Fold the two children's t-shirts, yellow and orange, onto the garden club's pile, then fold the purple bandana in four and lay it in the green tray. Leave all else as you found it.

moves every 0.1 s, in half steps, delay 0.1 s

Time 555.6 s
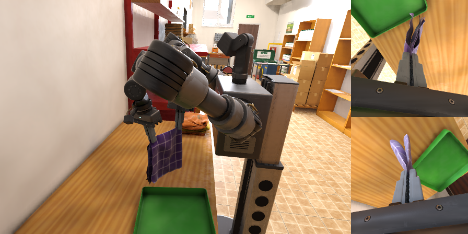C522 R509596455494597477576489436003e499514530 L484596426523596512425510566003e495520361

hold
B500500503
B499500512
B498500525
B498500537
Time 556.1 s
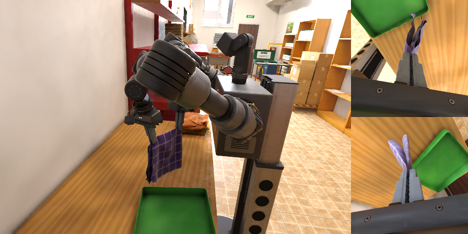C522 R509596454495597477578489438003e498514529 L485596424523596512424510564003e497520359

R503498495 L503498495 B498500548
B497500557
L502500498 B496500564
R502500500 L502500500500498500500 B495500571
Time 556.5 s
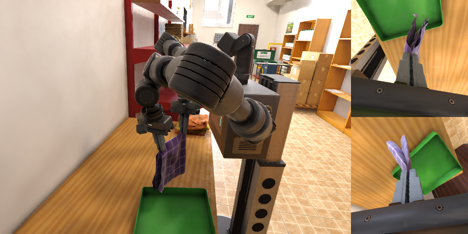C522 R514596442498597476586489450003e493514517 L495596410521596516415510552003e514520348

B495500576
B495500579
B496500578
R500500500 B496500576
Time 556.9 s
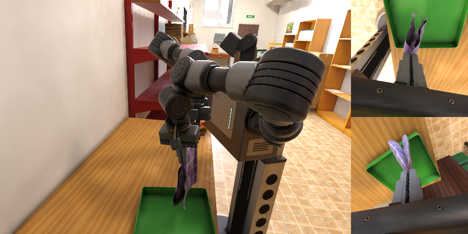C522 R526596427504597477595489471003e487514495 L514596391517596521405510531003e546520335

B496500574
B496500567
B496500560
B496500551
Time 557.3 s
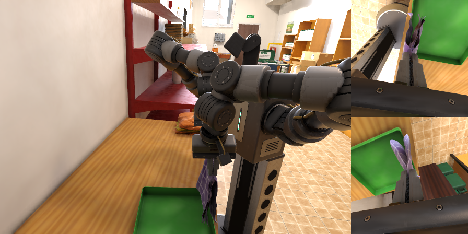C522 R538596415508597478599489491003e487514473 L535596378512596524401510510003e578521330

B497500541
B498500529
R496500503 B499500516
L496500503
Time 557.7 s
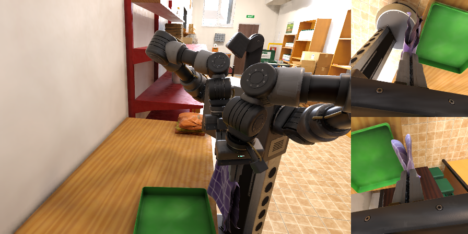C522 R546596411511597479599490502003e489514461 L547596373509596525400510499003e597520330

hold
hold
hold
hold
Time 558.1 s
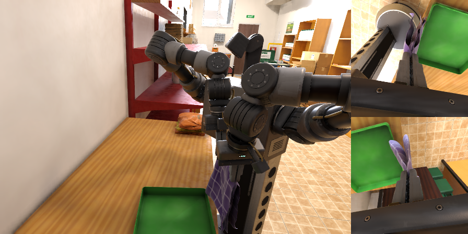C522 R546596411511597479599489503003e489514460 L547596373509596525401510499003e599520331

hold
hold
hold
hold
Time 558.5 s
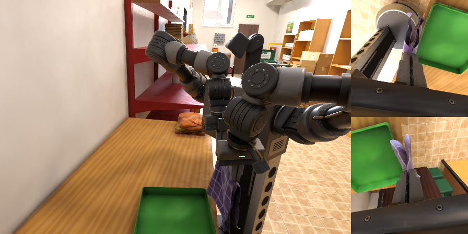C522 R546596411511597479599489503003e489514460 L547596373509596525401510499003e599520331

hold
hold
hold
hold
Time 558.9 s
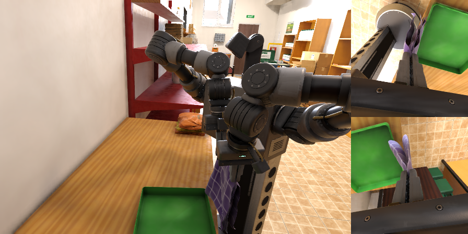C522 R546596411511597479599489503003e489514460 L547596373509596525401510499003e599520331

hold
hold
hold
hold
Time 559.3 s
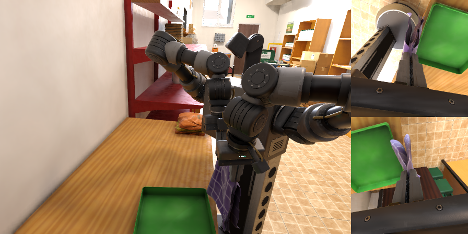C522 R546596411511597479599489503003e489514460 L547596373509596525401510499003e599520331

hold
hold
hold
hold
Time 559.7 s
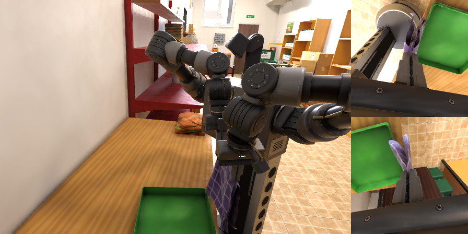C522 R546596411511597479599489503003e489514460 L547596373509596525401510499003e599520331

hold
hold
hold
hold
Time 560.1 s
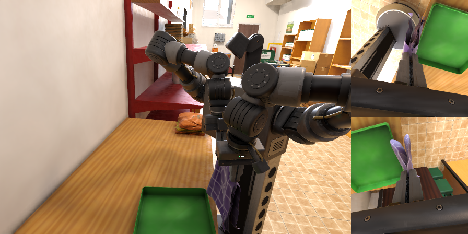C522 R546596411511597479599489503003e489514460 L547596373509596525401510499003e599520331

hold
hold
hold
hold
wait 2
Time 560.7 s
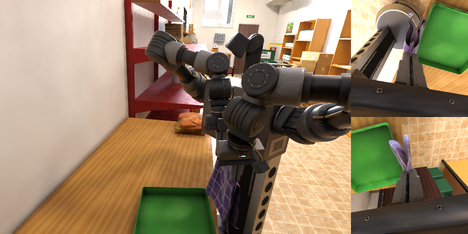C522 R546596411511597479599489503003e489514460 L547596373509596525401510499003e599520331

hold
hold
R506502501500500498500 L504502501500502498500
R514506502501500496500 L510504501499502496500
R524512501501498494500 L518512499501504492500
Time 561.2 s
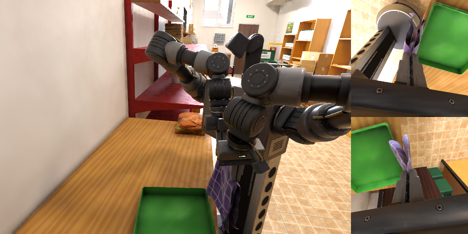C522 R547596411512597479599489503003e489514460 L547596373510596525401511499003e599520331

R528520500503498492500 L524520497501506490500
R524530499 L520532499501506490500
R516540498501498494500 L512540500499504494500
R504546499 L500546502
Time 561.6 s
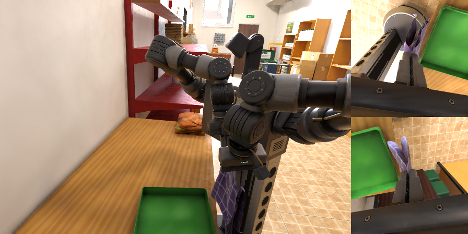C522 R551601411516597481599485503003e489518457 L551601373517595525401517503003e597522330

R492546501 L492544499
R476536501498500500500 L476536499
R464528501 L464524501498498500500
R454520500496500501500 L456516502
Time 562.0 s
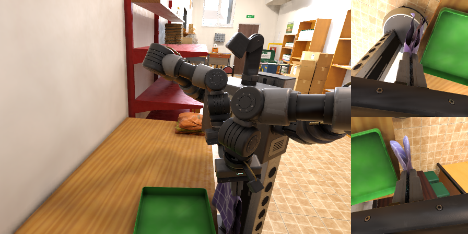C522 R549609410517597480599483504003e486525454 L549609372517595524402517503003e593527328

R450516503 L456514502
R450512501496502501500 L456514500498498500500e460500514
R454512500 L456516500
R456514500498500500500 L457516498
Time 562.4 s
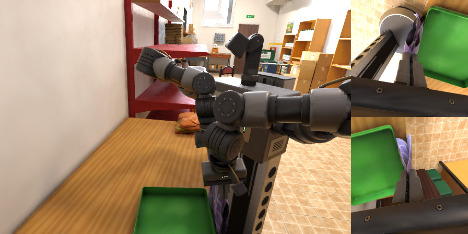C522 R540612411517596478599484504003e479528458 L540612373517596523402518502003e584528331

R458518500498500498500e469516525 L457518498498500500500
R455522498 L458520500
R457522498500500498500 L460524502498500498500
R457524498500500498500 L460524502
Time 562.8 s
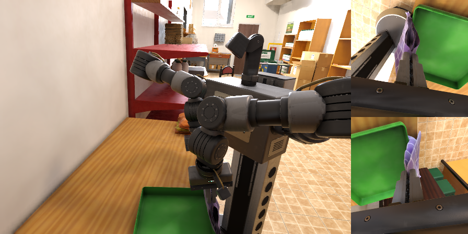C522 R531616410518596477598483504003e473531463 L531616372518596522402518502003e576529333

R460526500 L458526500500500498500
R460528500497500496500 L458528500500500498500
R460526500 L458528500497500496500
R460526502497500496500 L460528502
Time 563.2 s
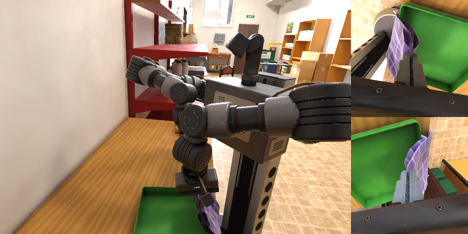C522 R523621410520595476598481504003e467537467 L523621372520596522402520502003e567532337

R460526502 L460526502498500498500
R462528501498500498500 L462528501498502498500
R462528499498500498500 L464528499
R462530501497500496500 L464530499498500498500
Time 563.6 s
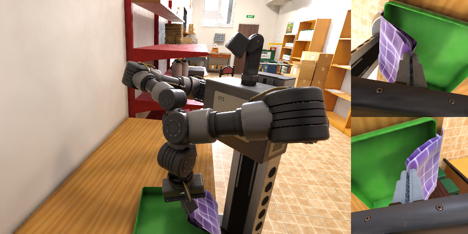C522 R515626410521595475598479505003e462543471 L515627373522595520402522502003e558536341

R462532501497500496500e477528525 L461528497496500499500
R466530503e483522521 L464528499495500497500
R470526502496500499500e485522520 L468526500
R478520501e488518516 L476522501498500498500
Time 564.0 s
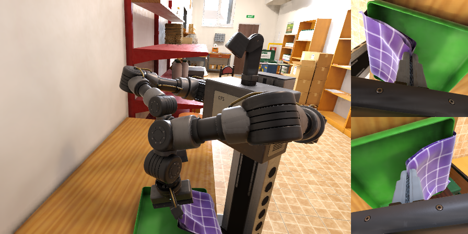C522 R508632410523594474597477505003e458548476 L508632372524595519403524502003e550540347

R484516500498500498500 L484514500
L492506499
hold
hold
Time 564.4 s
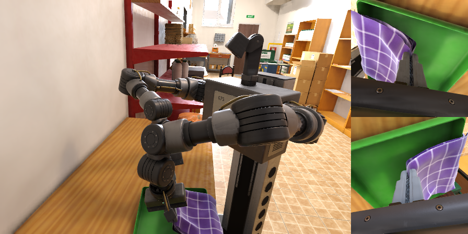C522 R505635410524593473597476505003e456552478 L505635372524595518403524502003e546542350

hold
hold
hold
hold
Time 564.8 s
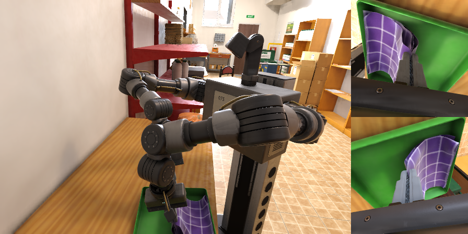C522 R505635411524593473597477505003e456551478 L505635372524595518403524502003e546542350

hold
R494504501 L494504501
R486508500500500498500 L488508502498500498500
R476514501 L478514501
R470518502499502496500 L470518500497500496500
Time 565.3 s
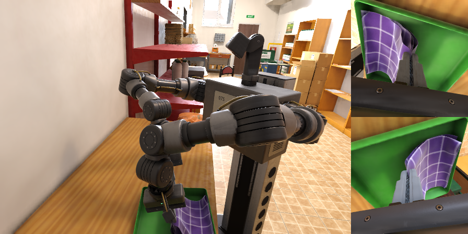C522 R504636410524593473597476505003e455552479 L504636372524595517403525502003e545543351

R468522500499502496500 L468520500
R468522500497502496500 L468520502497502496500
R468522500497502496500 L470522502
R468522502497500496500 L470524500497500496500
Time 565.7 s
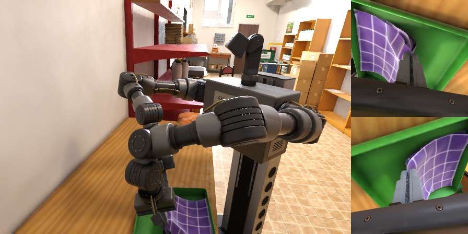C522 R497640411526592472596474504003e453556482 L498640372527595516404527502003e538546357

R468524500497500496500 L468524500
R468524500497500496500 L468526500497500496500
R470526500497500496500 L469526498497500496500
R472524500497500496500 L471526498497500496500
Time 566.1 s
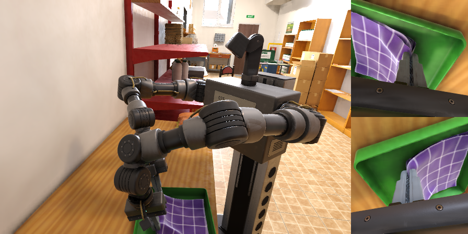C522 R491645411529591470596471505003e451561486 L492645372529594515404529502003e531552366

R476526501499500496500 L478526499497500496500
R482524501499500496500 L482524501497502496500
R488518500 L488518500
R494514499 L492512501500502498500
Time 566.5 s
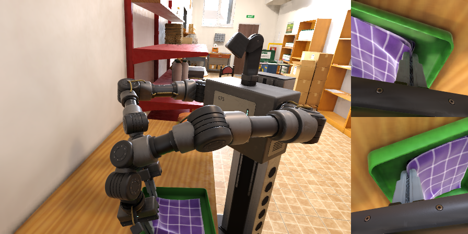C522 R487650411531590470595469505003e450565488 L487649372532594514405532502003e526559376

hold
R500502500
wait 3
R500500500500500498500
L502500498
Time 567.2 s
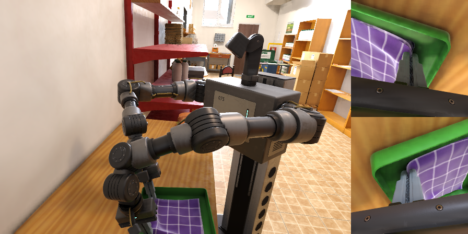C522 R486651411531590470595469505003e450566488 L487650372532594514405532502003e524562379

hold
hold
hold
R500500500500500500519 L500500500500498500520
hold
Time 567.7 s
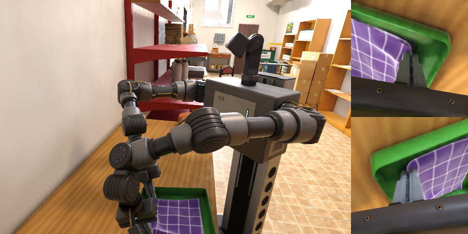C522 R486651411532590469595468505003e450567489 L487651372532594514405532502003e524561378

L500500500500500500500
hold
hold
hold
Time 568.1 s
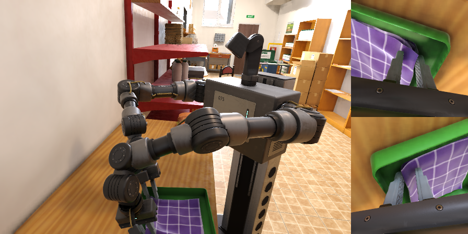C522 R486651411532590469595468505022e450567489 L487651372532594514405532502023e524562378

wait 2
R500498500e500488498 L500498500
R496490501500500502500e502482498 L496492499500500502500
R490478501501500504500 L490482499501500504500
R488462502501500508500 L488464498501498508500
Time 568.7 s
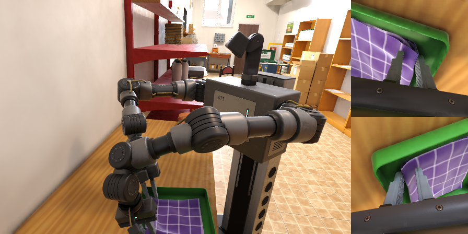C522 R485650411531590470595469505022e450565488 L486650372532594514405532502023e524561378

R486446504502502512500 L487446496502498512500
R491434509502502516500 L492434489502498514500
R494428517502502516500 L495430480502498516500
R495428525504500514500 L499430476504498514500
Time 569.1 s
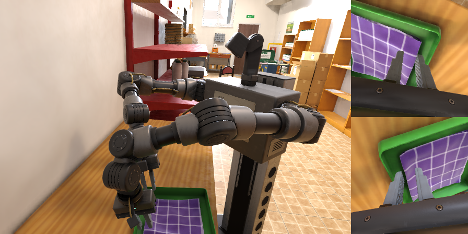C522 R483639412524592470597476504022e451557489 L484639371524596515403524501023e527553373

R492428529503500510507 L500430474504498514507
R491432536503498508500e505438534 L506432471503498510500
R489436540501498506513 L510434468501498510514
R490438546501496506500 L516438468501498508500
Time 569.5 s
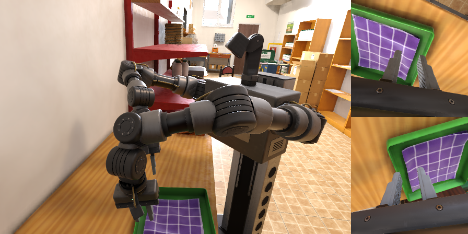C522 R482626418517594472598483504036e451545494 L484626365516597517401516500036e535543365

R489442550501494506510 L518442467503496508510e540452470
R487444554503494506500 L520446467503496506500e537456475
R488450558503494504511 L519448465503496504511
R486454560501492504500 L521452463501494504500
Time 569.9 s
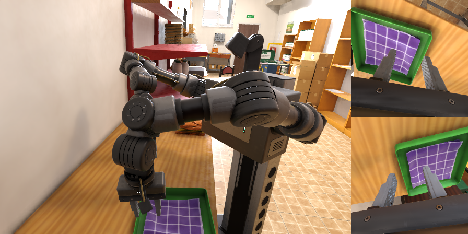C522 R479614428514595473599487507054e452536504 L488615359510598519401511498053e542534359

R485458563500492502512 L525456460500494502512
R486464557500492502500 L524462466500496502500
R489470548500494502500 L522470471502496500500
R491478536 L517478477
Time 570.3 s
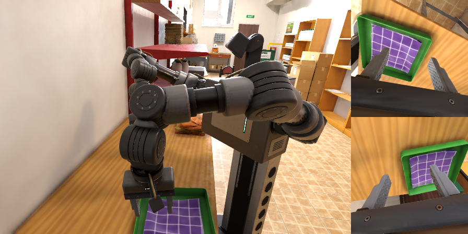C522 R477606440514595473599489512070e453532517 L492606352508598520401509495070e548528355

R491486525502498502500 L512488484
R496494513e504490514 L505494493
R499498504500498500500e505492505
hold
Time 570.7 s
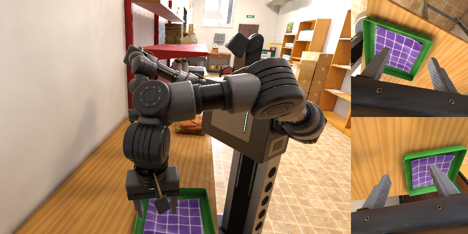C522 R475604444514596474599490514070e453530523 L494604349508598520401510494070e550526354

hold
hold
hold
hold
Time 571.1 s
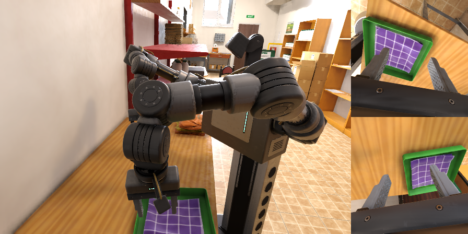C522 R475604444514595474598490514070e454529523 L494604349508598520401510494070e550526354

hold
hold
hold
hold
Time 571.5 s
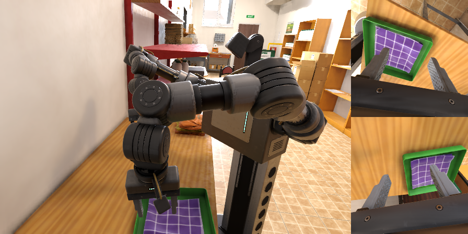C522 R475604444514595474598490514070e454529523 L494604349508598520401510494070e550526354

done
